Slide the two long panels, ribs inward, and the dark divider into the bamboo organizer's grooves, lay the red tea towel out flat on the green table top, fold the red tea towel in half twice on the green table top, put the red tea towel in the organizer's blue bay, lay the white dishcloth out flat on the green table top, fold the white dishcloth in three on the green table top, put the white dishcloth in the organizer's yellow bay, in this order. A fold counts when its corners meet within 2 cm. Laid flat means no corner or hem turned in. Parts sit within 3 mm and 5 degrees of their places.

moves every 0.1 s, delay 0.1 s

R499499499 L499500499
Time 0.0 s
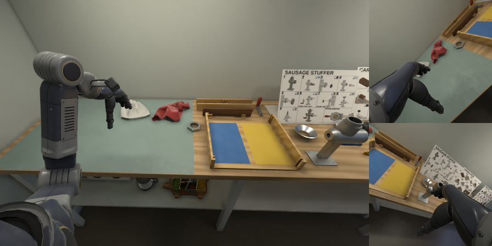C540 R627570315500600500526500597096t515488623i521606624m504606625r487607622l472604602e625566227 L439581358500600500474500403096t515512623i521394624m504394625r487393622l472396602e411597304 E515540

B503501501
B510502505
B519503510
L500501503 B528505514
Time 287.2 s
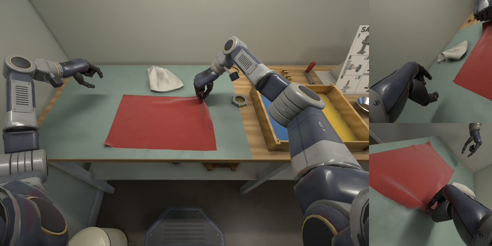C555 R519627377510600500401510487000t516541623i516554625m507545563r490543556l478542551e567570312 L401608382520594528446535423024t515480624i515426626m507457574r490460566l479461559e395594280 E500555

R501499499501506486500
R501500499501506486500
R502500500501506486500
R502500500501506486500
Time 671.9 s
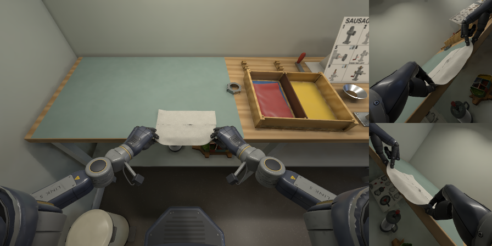C555 R527635327468581549456441568000t516541625i517551626m506543572r490540564l479539557e612594233 L468634326532581549456559432000t515460625i517450625m506457571r490460563l479461557e380592236 E500555

Rm500500497r500500497 Lm500500497r500500497l500500498
R499499500m500500497r500500497l501501498 Lm500500497r500500497l500500498
R500500499m500500497r500500497l500500498 Lm500500497l500500498
Rm500500497l500500498 Lm500500497r500499497l500499498
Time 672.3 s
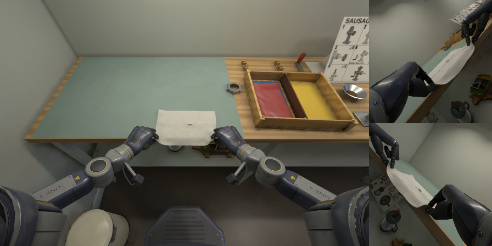C555 R527635327468581549456441568000t516541625i517550625m506543568r490540560l479540555e612594233 L468634326532581549456559432000t515460625i517450625m506456567r490460559l479460554e380592236 E500555

Rm500500497r500501497l500500498 Lm500500497l500499498
Rm500500497l500501498 Lm500499498
Rm500501498 Lr500499499l500499499
Rm500501498r499501499 Lm500499499
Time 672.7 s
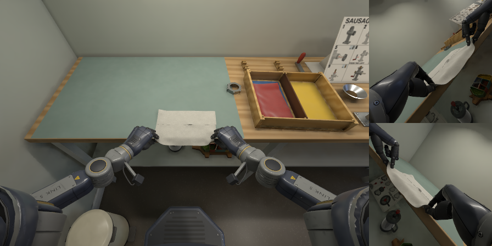C555 R527635326468581549456441568000t516541625i517550625m506544564r490541557l479541552e612594233 L468634326532581549456559432000t515460625i517450625m506455563r490459557l478459551e380592236 E500555

Rm500501499l500501499 Lr499499499
Lr499499499
Rr500501499 Lr499498499
hold
Rr500501499 Lr500499500e503504495
Le507509489
Le508511488
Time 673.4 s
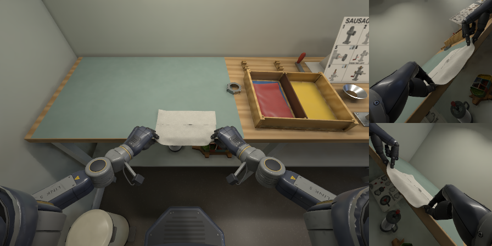C555 R527635326468581549456441568000t516541625i517550625m506545563r490543556l478542551e612594233 L468634326532581550456559432000t515460625i517450625m506455563r490457556l478458551e382594234 E500555

Le508509490
Le507508491
Le507507492
Le506507493
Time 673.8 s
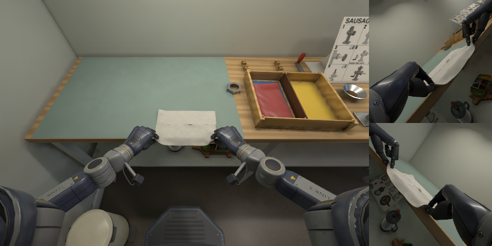C555 R527635326468581549456441568000t516541625i517550625m506545563r490543556l478542551e612594233 L468634326532581550456559432000t515460625i517450625m506455563r490457556l478458551e385598229 E500555

Le506506493
hold
Re495506493
Re492509490
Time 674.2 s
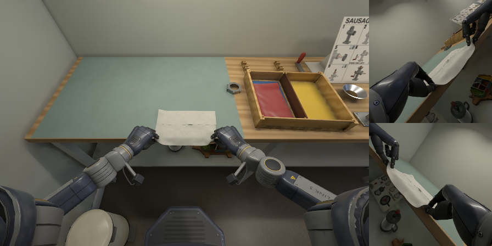C555 R527635326468581549456441568000t516541625i517550625m506545563r490543556l478542551e611594232 L468634326532581550456559432000t515460625i517450625m506455563r490457556l478458551e386599228 E500555

Re493508491
Re494506493
Re494506494
hold
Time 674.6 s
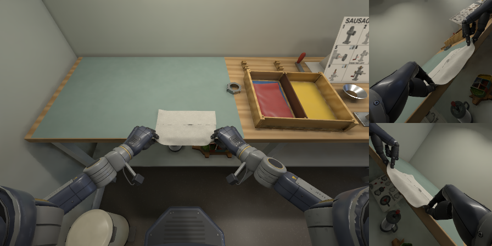C555 R527635327468581549456441568000t516542625i517550625m506545563r490543556l478542551e609598228 L468634326532581549456559432000t515460625i517450625m506455563r490457556l478458551e386599228 E500555

Re495505495
hold
R500498500499501499500e497503499 L500498500499499500500
R499496501498502499500 L500496501498498501500
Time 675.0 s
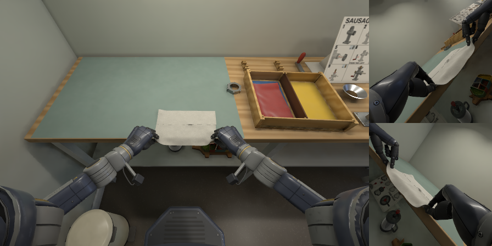C555 R527634327469581549456442569000t516542625i517550625m506545563r490543556l478542551e607599227 L468634326532581549456558432000t515460625i517450625m506455563r490457556l478458551e386599228 E500555

R499493503496503498500 L500493503496497503500e497499510
R500491505495505497500 L500490505495495503500
R501489507494506496500 L501489506494494504500e496499523
R500488506493506496500 L502489507493493504500
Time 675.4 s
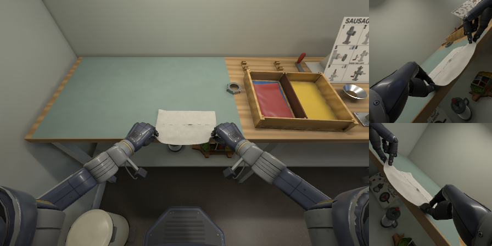C555 R527631329475586544459449576000t515542624i517550625m506545563r490543556l478542551e608599233 L468631329524586545458551425000t514459625i517450625m506455563r490457556l478458551e385598235 E500555

R500490506492506499500t504533483e505496525 L501490507492494501500
R501492506491506502500 L500492506491495497500
R501493506491505504500e502498518 L499493505491495495500
R501494506490504506500 L499494506490495495500
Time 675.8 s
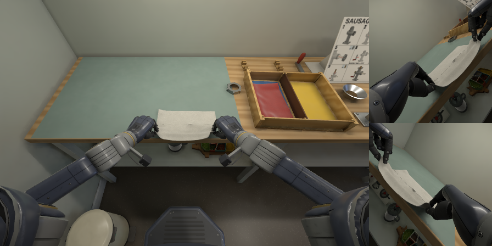C555 R528628332476591532467461586000t515542624i517551625m506545563r490543556l478542551e610598243 L468627331524591533467539414000t514459625i517450625m506455563r490457556l478458551e383597245 E500555

R501495506490504506500 L499495506490495494500
R502495506490505506500 L499495507490495494500
R502495506490505507500 L499495506490496494500
R502495506490505506500 L499495506490496493500
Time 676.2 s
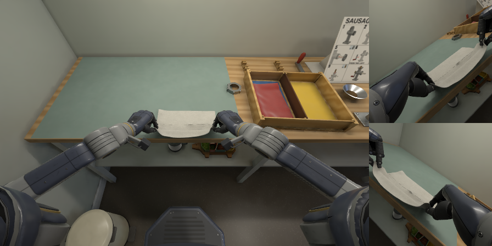C555 R528626334469593521476471593000t515542624i517551625m506545563r490543556l478542551e612595250 L468625334530593521475529408000t514459625i517450625m506455563r490457556l478458551e382593253 E500555

R501495506490505506500 L499495506490495493500
R501496507490504506500 L499496506490495494500
R502497508490505504500 L499497508490495496500
R501497509489506503500 L500497509489494498500
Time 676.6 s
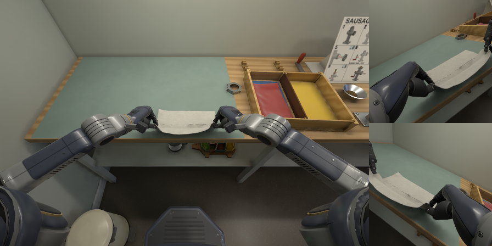C555 R528624337463592509485484598000t515542624i517551625m506545563r490543556l478542551e612591257 L468624337537592509485516402000t515459625i517450625m506455563r490457556l478458551e381590260 E500555

R501497509489506502500 L501497509489494498500e502490524
R502498509489506502500 L501498509489494498500
R501499509489506502500 L500498509489494498500
R501499509489506502500 L500498509489494498500
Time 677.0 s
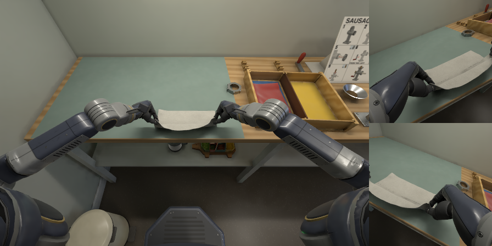C555 R529624341459591495495503600000t515542624i517551625m506545563r490543556l478542551e611588266 L468623341540591495495497400000t515458625i517450625m506455563r490457556l478458551e383586269 E500555

R501499510489505501500 L500499510489495499500
R500499510488504501500 L501501511489496499500
R500501511488502500500 L501502512488498500500
R500503512488500499500 L500502513487500501500
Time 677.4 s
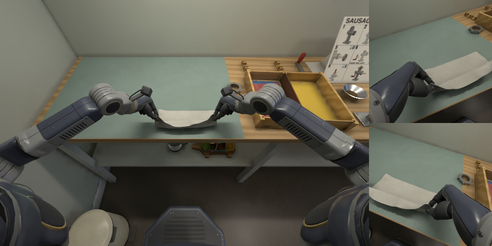C555 R529624345458589482500519598000t515543624i517551625m506545563r490543556l478542551e609585275 L468623345541589483500481402000t515458624i517450625m506455563r490457556l478458551e386583279 E500555

R501503511488500499500 L500503514487500501500
R501503511487500499500 L500503514488500501500e513488524
R501504511487500499500 L501503513488500501500
R501505511488499499500 L501504512488500501500
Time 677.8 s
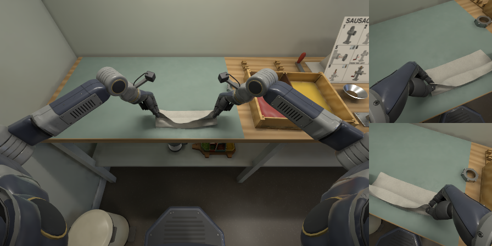C555 R529626350459584465500538592000t515543624i517551625m506545563r490543556l478542551e604581285 L469625351540585465500462407000t515458624i517450625m506455563r490457556l478458551e391578289 E500555

R501505510489499499500 L501505510488500501500
R501505509489500499500 L500505509489501501500
R500505508489500498500e484491520 L500505508489501501500
R500505508489499498500 L500506508489501502500
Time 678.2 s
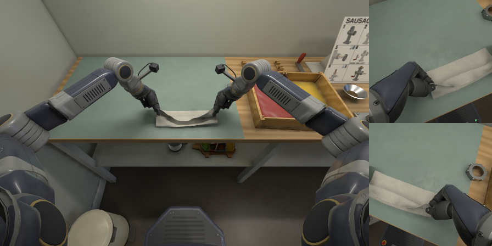C555 R529628354461577450500554584000t515543624i517551625m506545563r490543556l478542551e597578293 L469627355539577450500446416000t514458624i517449625m506455563r490457556l478458551e399576297 E500555

R500505507489499499500 L501505507489501501500
R499506506490499499500 L501505507490500501500
R500505505491500499500 L500505506491500501500
R500504505492500500500 L500505504492500500500
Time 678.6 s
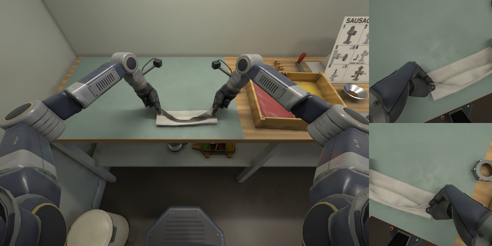C555 R529630356462569438500567574000t514543624i517551625m506545563r490543556l478542551e590576300 L469629358537569438500433426000t514457624i517449625m506455563r490457556l478458551e407575303 E500555

R500502503494500500500 L500503502494500500500
R500501501496500500500 L500502501496500500500
hold
R500500499
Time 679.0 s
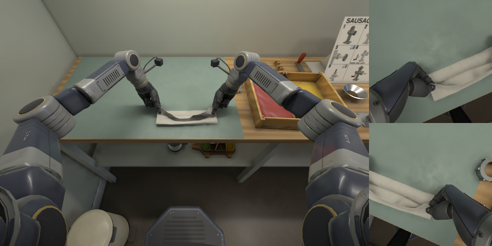C555 R529631357462564434500572570000t514543624i517551625m506545563r490543556l478542551e586575303 L469630359537565433500428430000t514457624i517449625m506455563r490457556l478458551e411575305 E500555

hold
hold
R500499498t505531484 Lt505469484
Rt504524488i505475487m500500502r500500502l500499501 L500499498t504475488i505525487m500500502r500501501l500500501
R500499497t502506496i502493496m500500506r500499504l501499503 L499498496t502493496i501504497m500501507r500502505l500501503
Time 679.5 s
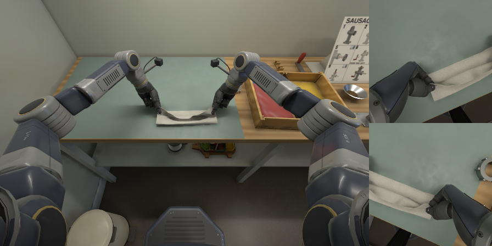C555 R529631357462565434500571570000t514543624i517551625m506545563r490543556l478542551e586575303 L469630359537565434500428430000t514457624i517449625m506455563r490457556l478458551e411575305 E500555

R500498497t501497500i500502500m500499510r500498508l501497506 L499498496t501502500i500498500m500500508r500501506l500501505
R500498500501500500500t501489501i498512501m500499508r500499505l500499505 L499498499502500501500t501511501i499490500m500500506r500501504l500501504
R501498503503500500500t501492501i498507500m500500505l500499503 L499498503503500501500t501508501i499494500m500500505r500500502
R501499505504500500500t500490500i498509499m500500502r500500502l500500502 L498498505504500500500t501510500i499491499m500501504r500500502l500500502
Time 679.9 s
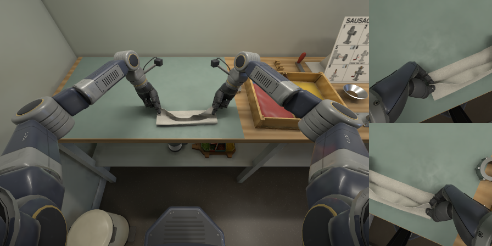C555 R530631358462566435500570571002t515535624i516560626m506544573r490541563l478539557e587575302 L469630359537567435500430429002t515465625i516441626m506456572r490459562l478460556e410574305 E500555

R501499507505500500500t500497500i500502499l501499502 L498499506505500500500t500503500i499497500m500500502r500500502e499497500
R501499507505500500500t500498500i500503500r500500502l500500502 L499499507505500500500t500503500i500497500m500500501r500500502
R501498506505500500500t500499500r500500502 L499499507505500500500i500499500r500500502l501500501
R502498507505500500500 L499498506505500500500r500501502l501501502
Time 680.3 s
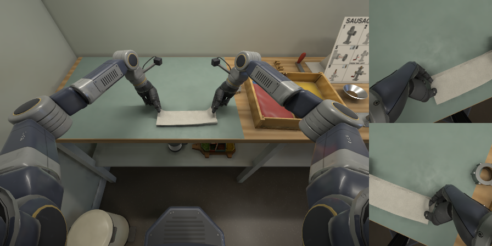C555 R530631361462570439500566575007t515531624i516562625m506544574r490541565l479539559e587575302 L468630362537570439500435424007t515469624i516437625m506456574r490459564l478460558e409574304 E500555

R502497506506500500500t500498500i499502500r500499501 L499497506506500500500t500501500i500499500l501500501
R502495504508500499500t500499500e507496497 L498494505508500501500t500501500l500501501
R503492502510499498500t500498500i500502500 L497491503510501501500t500502500i500498500
R503489502510499498500t500499500 L496489501510501501500i499498500
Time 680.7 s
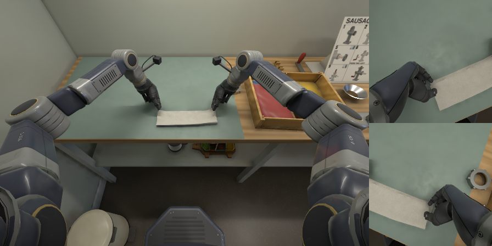C555 R531629364463576447500557582009t515529624i515564625m506544574r490540566l478539559e590574300 L467628365536577447500443418009t515470624i516437625m506456575r490460566l479461559e406573303 E500555

R503488502510499498500t500498500i500502500 L497489500510501502500t500502500i499498500
R503488501511499498500 L497490501511501502500e489494495
R503489501511499499500t500498500i499502500 L497490502511501502500t500502500i500498500
R503490502510499499500 L497489502510501502500
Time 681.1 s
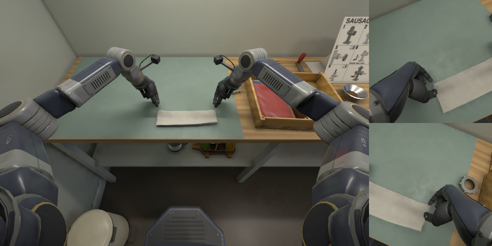C555 R533624366467586461500541591012t515527624i515566625m506544574r490540566l478539559e596573297 L466623367532586461500459409012t515473624i515435625m506456575r490460566l478461559e400571300 E500555

R503491502509499498500 L497490501509501501500i500498500
R502493500507500499500i500501500 L498493500507500501500
R501495499504500500500 L499496500504500501500
L499498500
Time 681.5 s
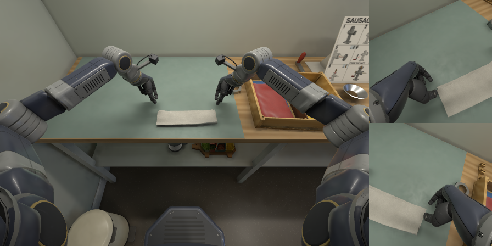C555 R534621367468590470500532595014t515527624i515567625m506544574r490540566l478539559e598573295 L465621368530590470500469405014t515473624i515433625m506456575r490460566l478461559e398570298 E500555

R500499500501500500500
hold
hold
L500499498
